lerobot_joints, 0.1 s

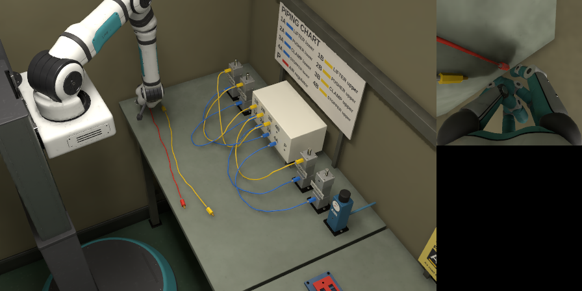R joints -29 72 109 -49 -46 -1, 429 363 39, 14 70 -70, 14 69 72, 24, tips 0 32 89, 16 -5 146, -3 -11 124, 8 -14 107, -15 -5 146. Torso joints 940. Base. Camera -77 -1137 1398, 34 60 -73, 87 -49 0
{"j1.pos": -29.0, "j2.pos": 71.7, "j3.pos": 109.1, "j4.pos": -49.0, "j5.pos": -46.3, "j6.pos": -0.9, "grip.pos": 15, "thumb_x.pos": 0.0, "thumb_y.pos": 32.1, "thumb_z.pos": 89.0, "index_x.pos": 15.5, "index_y.pos": -5.1, "index_z.pos": 146.5, "middle_x.pos": -2.9, "middle_y.pos": -11.1, "middle_z.pos": 124.1, "ring_x.pos": 8.4, "ring_y.pos": -13.7, "ring_z.pos": 106.7, "little_x.pos": -15.1, "little_y.pos": -4.8, "little_z.pos": 146.3, "t1.pos": 939.7, "forward.pos": 0.0, "left.pos": 0.0, "turn_left.pos": 0.0}

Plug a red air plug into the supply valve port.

{"j1.pos": -29.8, "j2.pos": 74.4, "j3.pos": 106.4, "j4.pos": -47.8, "j5.pos": -46.8, "j6.pos": -1.0, "grip.pos": 19, "thumb_x.pos": 0.0, "thumb_y.pos": 28.2, "thumb_z.pos": 99.6, "index_x.pos": 15.6, "index_y.pos": -5.3, "index_z.pos": 146.5, "middle_x.pos": -11.7, "middle_y.pos": -16.1, "middle_z.pos": 110.8, "ring_x.pos": 12.4, "ring_y.pos": -16.2, "ring_z.pos": 94.0, "little_x.pos": -15.2, "little_y.pos": -4.9, "little_z.pos": 146.3, "t1.pos": 939.7, "forward.pos": 0.1, "left.pos": 0.0, "turn_left.pos": 0.0}
